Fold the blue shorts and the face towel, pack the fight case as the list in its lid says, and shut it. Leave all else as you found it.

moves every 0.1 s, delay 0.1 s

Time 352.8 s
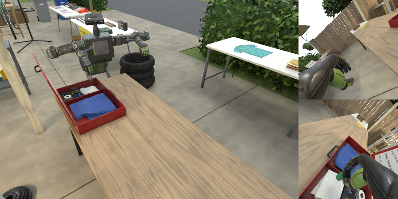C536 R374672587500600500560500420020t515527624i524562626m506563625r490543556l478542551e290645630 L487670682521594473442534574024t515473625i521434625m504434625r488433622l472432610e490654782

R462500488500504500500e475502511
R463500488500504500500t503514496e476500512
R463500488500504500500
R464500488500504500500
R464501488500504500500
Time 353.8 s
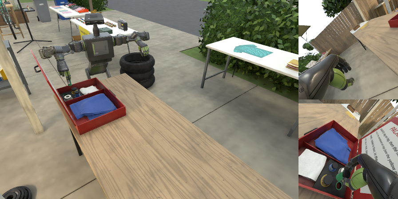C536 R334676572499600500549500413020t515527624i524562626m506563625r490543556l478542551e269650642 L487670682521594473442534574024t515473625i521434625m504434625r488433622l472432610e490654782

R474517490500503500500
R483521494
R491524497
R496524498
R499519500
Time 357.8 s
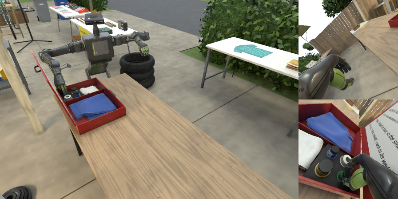C536 R327702568499600500547500412020t514527624i524562626m506562626r490543556l478542551e264656646 L487670682521594473442534574024t515473625i521434625m504434625r488433622l472432610e490654782

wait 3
Rt502511498i499494498m500497499
Rt501503500i500498500m500499500
Rt500499500i500501500m500501500
Rt500497500i500504500m500504500
Rt500495500i500507500m500507500
Rt500495499i499509499m500508499r500499502l500499501
Rt500499500i500506500m500505500r500498506l501498505
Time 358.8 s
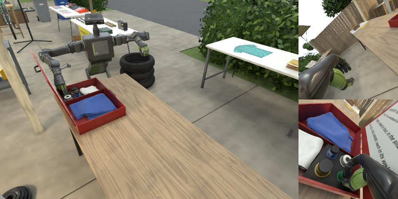C536 R327702568499600500547500412027t514524625i524565626m506566626r490543556l478542551e264656646 L487670682521594473442534574024t515473625i521434625m504434625r488433622l472432610e490654782

Ri500502500m500502500r500498505l500498504
Rt501502500r500498504l501498504
Rm500499500r500498503l500499505
Rr500498503
Rr500500502
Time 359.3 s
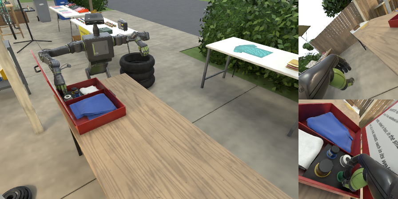C536 R327702568499600500547500412033t515523624i524570626m506571625r490540563l479539557e264656646 L487670682521594473442534574024t515473625i521434625m504434625r488433622l472432610e490654782

Rr500500502
R500498500
R500495501r500500502
R500492501r500501501
R500488501
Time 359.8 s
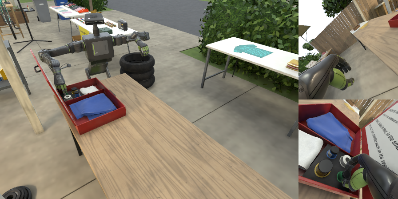C536 R327700568500600500547500412032t515523624i524570626m506570625r490539566l478539559e264656646 L487670682521594473442534574024t515473625i521434625m504434625r488433622l472432610e490654782

R500483501t500493500i500507500m500507500
R500479501499500499500t500491500i500509500m500509500
R500477501498499499500
R500475502497499499500
R501476503497499498500
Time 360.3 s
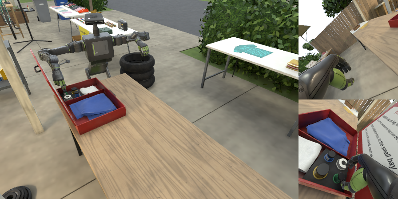C536 R327690568501600497548497412049t515515624i524579626m506579625r490540566l478539559e263655646 L487670682521594473442534574024t515473625i521434625m504434625r488433622l472432610e490654782

R502476504497499498500
R502476505497499498500
R502479504497499498500
R502482504497499498500
R502487503498499499500
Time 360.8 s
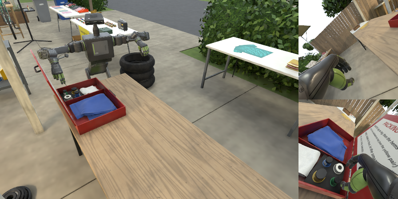C536 R328678570505600491549490413050t515514624i524579626m506579625r490540566l478539559e262653647 L487670682521594473442534574024t515473625i521434625m504434625r488433622l472432610e490654782

R502492502
R501496501
hold
hold
hold
B495500500
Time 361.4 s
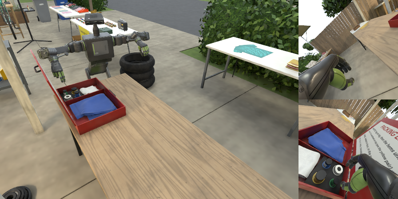C536 R328676571505599491549490414050t515514624i524579626m506579625r490540566l478539559e262653647 L487670682521594473442534574024t515473625i521434625m504434625r488433622l472432610e490654782

B483500500
B467500500
B455500499
B450500499
B452500500
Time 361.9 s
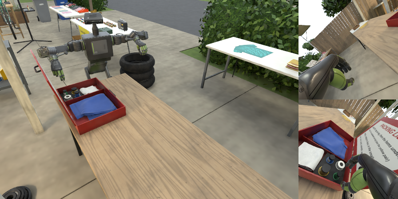C536 R321676584505599491549489414050t515514624i524579626m506579625r490540566l478539559e253653664 L480670695521594473442534574024t515473625i521434625m504434625r488433622l472432610e481654798

B462500500
B477500500
hold
hold
hold
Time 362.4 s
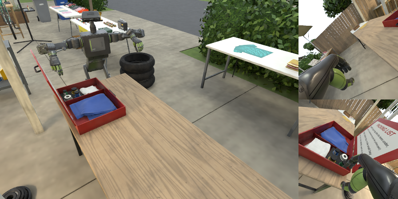C536 R314676597505599491549489414050t515514624i524579626m506579625r490540566l478539559e249653672 L473670708521594473442534574024t515473625i521434625m504434625r488433622l472432610e477654807

hold
hold
hold
hold
hold
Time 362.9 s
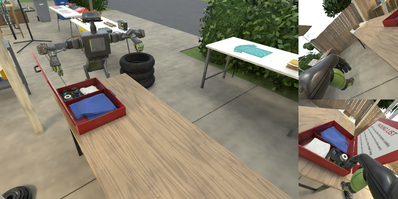C536 R314676596505599491549489414050t515514624i524579626m506579625r490540566l478539559e249653673 L473670708521594473442534574024t515473625i521434625m504434625r488433622l472432610e477654807

R499498500500501498500t500503500i500497500m500497500
R498495500501502496500t500505500m500498500
R496491500501503493500t500501500i500499500m500499500
R495488499501504490500t500506499i500497499m500497499
R492486499502505488500t500499500i500499500m500499500
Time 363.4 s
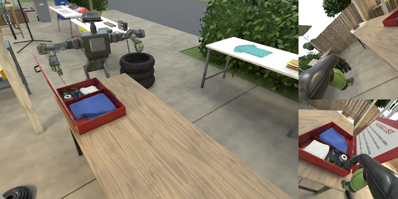C536 R314674596513599492545487412045t515517624i524577626m506577625r490540566l478539559e247653675 L473670707521594473442534574024t515473625i521434625m504434625r488433622l472432610e477654807

R491485498502506486500
R491484498502507485500
R491484497502507485500t500499500
R491484497502507485500
R490484497502507485500
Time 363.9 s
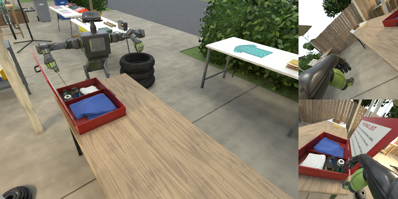C536 R310665594537592492530480407044t515517624i524576626m506576625r490540566l478539559e243654679 L473670707521594473442534574024t515473625i521434625m504434625r488433622l472432610e477654807

R490483496502506484500
R490484496502506485500
R490484496503507485500
R490484496503507485500
R489483495502507485500
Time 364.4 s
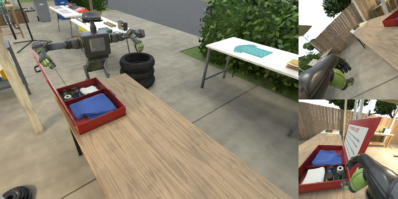C536 R305657592561579490512479403044t515517624i524576626m506576625r490540566l478539559e240654683 L473670707521594473442534574024t515473625i521434625m504434625r488433622l472432610e477654807

R489483494502507485500
R488483494502506485500
R487483494502506485500
R488484494502507485500
R488484493502507485500
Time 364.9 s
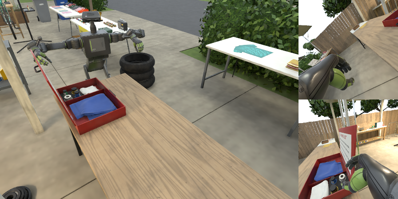C536 R299647588579559484494482402044t515517624i524576626m506576625r490540566l478539559e238654686 L473670707521594473442534574024t515473625i521434625m504434625r488433622l472432610e477654807

R488484492502507485500
R488484492502507485500
R489484493502507485500
R490484493502506485500
R491485492502506485500
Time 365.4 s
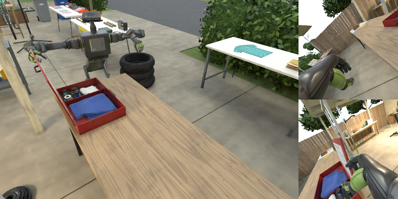C536 R293638584590536475477491403044t515517624i524576626m506576625r490540566l478539559e238654687 L473670707521594473442534574024t515473625i521434625m504434625r488433622l472432610e477654807

R492487491502507485500
R494488490502507485500
R495488489502507485500
R497488488502507485500
R497488488502507486500
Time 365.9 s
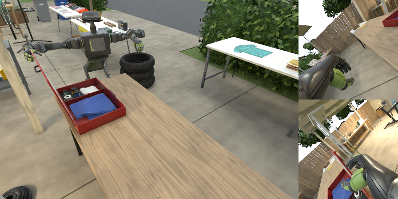C536 R289631578593513466465502406044t515517624i524576626m506576625r490540566l478539559e238654686 L473670707521594473442534574024t515473625i521434625m504434625r488433622l472432610e477654807

R498489489502506487500
R499491490502505489500
R500494492501503492500
R500496495501502495500
R500497498500502497500
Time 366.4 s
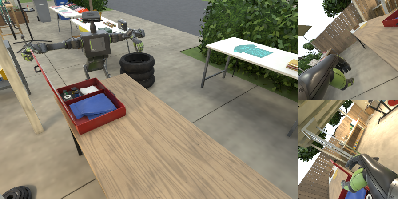C536 R288625572590494457458514410044t515517624i524576626m506576625r490540566l478539559e240654683 L473670707521594473442534574024t515473625i521434625m504434625r488433622l472432610e477654807

R501498500500501499500
R501499501
hold
Rt500504500i500496500m500496500
R502499499t500505500m500497500
